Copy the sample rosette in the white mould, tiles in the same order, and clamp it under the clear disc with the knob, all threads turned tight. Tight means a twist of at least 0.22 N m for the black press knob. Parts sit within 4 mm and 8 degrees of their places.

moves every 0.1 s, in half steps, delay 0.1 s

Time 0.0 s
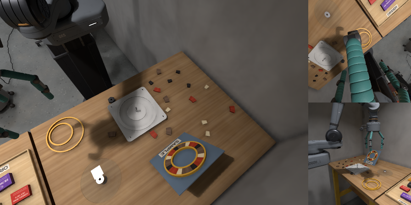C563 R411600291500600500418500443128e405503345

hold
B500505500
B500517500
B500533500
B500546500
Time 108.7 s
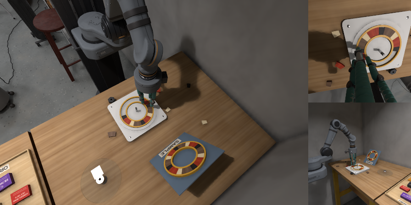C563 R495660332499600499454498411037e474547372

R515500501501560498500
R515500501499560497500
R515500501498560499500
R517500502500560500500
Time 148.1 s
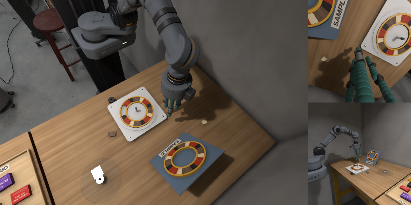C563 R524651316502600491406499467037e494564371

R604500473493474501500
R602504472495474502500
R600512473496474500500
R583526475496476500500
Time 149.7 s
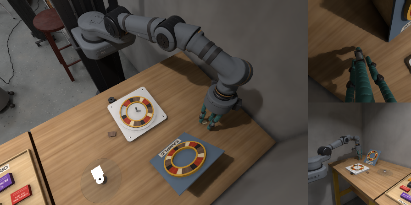C563 R560664308503599485424492436037e513590358

R502518501
R502516501
hold
hold
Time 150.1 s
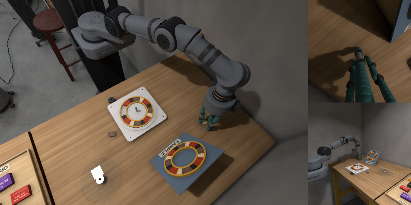C563 R560667308503599485424492436037e514591358

hold
R500500500500500500487
hold
hold
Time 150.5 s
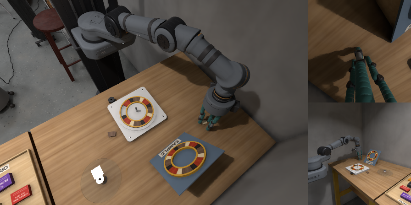C563 R560667308503599485424492436033e514591358

hold
hold
hold
R500502500500500500495
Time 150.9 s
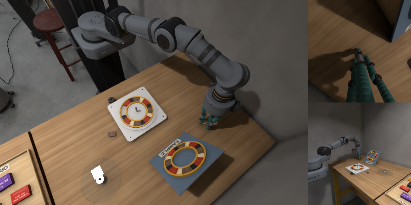C563 R560667308503599485424492436027e514591358

hold
hold
R498486499
R496468500
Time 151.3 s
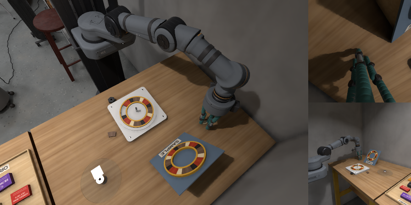C563 R560667308503599485424492436027e514590358

R486446502499504497500
R469436507499508497500e480448521
R442438513501510498500
R417450517500512500500
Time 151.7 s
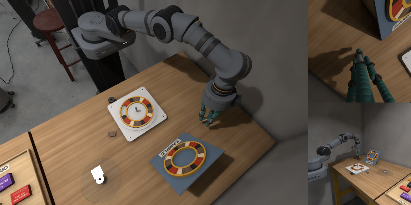C563 R553654309504599484420494440027e508579362

R399468517500512500500
R391484520500512500500
R389496519503514499500
R391500520503514499500
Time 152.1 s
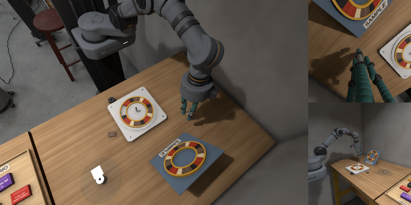C563 R530650313505598483415496448027e494563372

R390500517502514501500
R389500519500512500500
R391500520501512498500
R391500518501514498500
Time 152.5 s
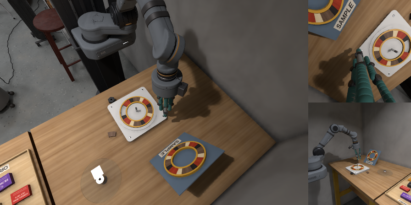C563 R506650317506598483410498456027e481554380

R392500516503514499500
R392500516503512499500
R394500517503512499500
R397504516501512498500
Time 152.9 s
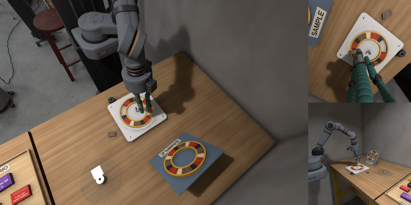C563 R483649320507598483406500465027e470549385

R407516515500512500500
R423526514502510501500
R450536510502508501500
R472542506500506500500e488516489
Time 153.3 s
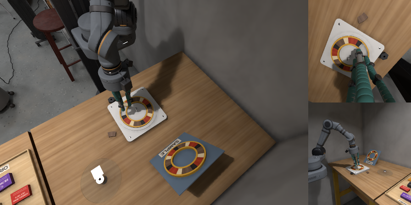C563 R466655323506598483404501472027e464549385

R490534502500504500500
R497522501
R500510500500502500500
hold
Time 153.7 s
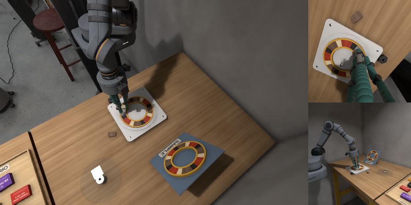C563 R465660323506598483403502474027e463551383

hold
R502504501
R502508501500502500500
R500508500
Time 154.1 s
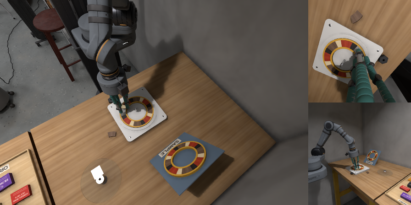C563 R465661324506598483403502475027e463551382

hold
R496502503
R496502503501502503500
R498502504502504505500
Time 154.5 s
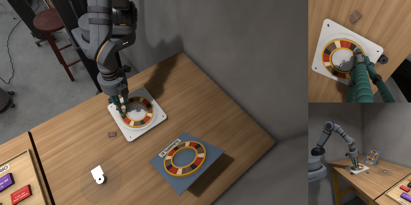C563 R464662324505598483403501476027e463551382

R504502502503506511500
R505504503503508511500
R503502504502508510500
R501500503
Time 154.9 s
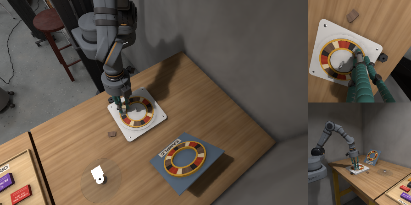C563 R465662325497599485402495481027e466552382

hold
hold
hold
R500500500500500500515
R500500500500500500507
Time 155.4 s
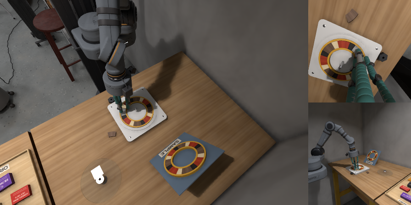C563 R465662325497599485402494481027e466552382

hold
hold
R500498500500502500500
R499486497500504500500
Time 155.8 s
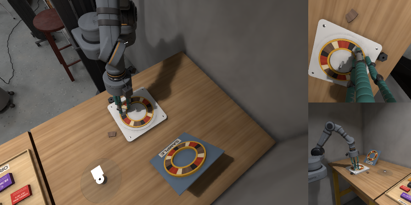C563 R465662325497599485402494482034e466552382

R497474492501508498503
R489474474505528496500
R479482453506546492500
R473492439507556490500
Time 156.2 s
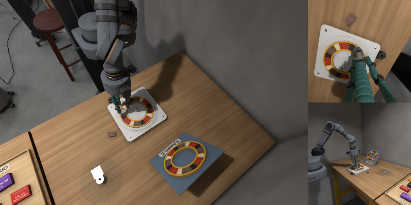C563 R463657321497599487400496497037e465552378

R471500435506560492500
R470502437506560492500
R471502438505560494500
R472506436505558494500
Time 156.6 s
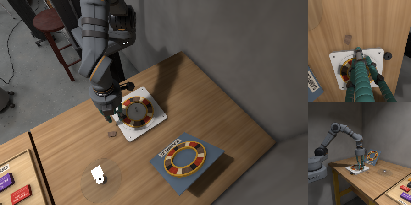C563 R457657307498600494409501541037e461558362

R475512440505554496500
R480522456504548497500
R487530473504540497500
R496528487501526498500
